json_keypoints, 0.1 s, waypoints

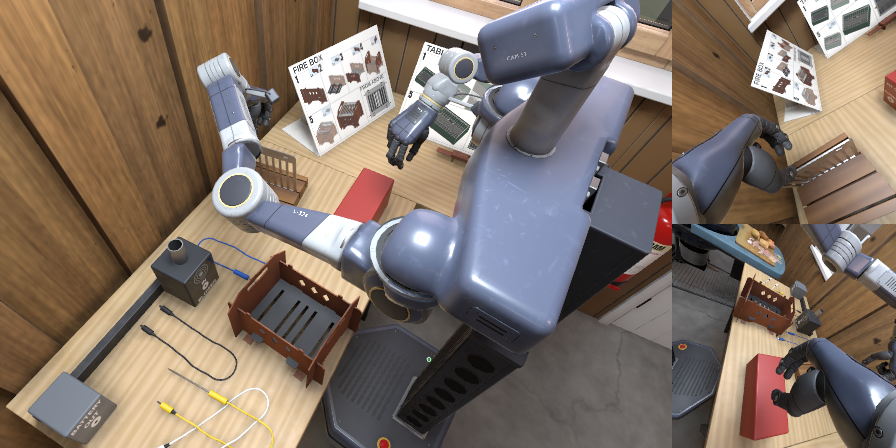R 258 -188 1132, 0 0 -100, 31 95 0, 22, tips 15 29 124, 23 65 125, 6 66 125, -10 40 66, -22 39 60. L 626 -80 1112, 0 0 -100, -26 97 0, 22, tips 15 -28 124, 24 -66 125, 6 -65 125, -10 -40 66, -22 -39 59. Base. Camera 44 518 1793, 29 -53 -80, -83 -56 8
{"right": {"points": [258.3, -187.9, 1252.1, 251.6, -207.4, 1132.0, 264.7, -167.7, 1132.1], "thumb": [14.9, 28.5, 124.2], "index": [23.4, 65.0, 125.3], "middle": [6.2, 65.6, 125.1], "ring": [-9.9, 40.1, 66.0], "little": [-21.5, 39.1, 59.8]}, "left": {"points": [626.7, -79.9, 1232.0, 620.9, -59.6, 1112.0, 631.8, -100.3, 1112.0], "thumb": [14.6, -28.1, 124.1], "index": [23.9, -65.6, 125.0], "middle": [5.9, -64.7, 124.8], "ring": [-9.9, -40.4, 66.1], "little": [-21.7, -39.1, 59.3]}, "base": [0.0, 0.0, 0.000]}

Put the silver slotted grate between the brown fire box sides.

{"right": {"points": [258.3, -187.9, 1252.0, 251.8, -207.5, 1132.0, 264.6, -167.5, 1132.1], "middle": [6.2, 66.1, 125.1], "ring": [-9.9, 40.0, 65.1], "little": [-21.4, 39.1, 59.9]}, "left": {"points": [626.1, -80.4, 1225.2, 621.4, -60.5, 1105.2, 631.6, -100.9, 1105.3], "thumb": [14.7, -27.8, 124.0], "index": [23.9, -64.8, 125.0], "ring": [-9.9, -40.6, 65.4], "little": [-21.4, -39.2, 58.9]}, "base": [0.0, 0.3, 0.000]}
